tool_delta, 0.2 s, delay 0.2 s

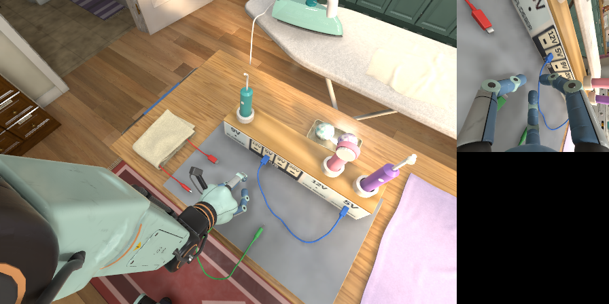R 11 581 193, 50 61 62, 87 -40 -30, 26, tips 0 -21 147, 18 11 147, -18 11 146. Base. Camera 661, -3 89 45, 100 3 0

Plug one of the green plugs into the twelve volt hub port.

R472482475500500500501t500500500i499500499m500499500
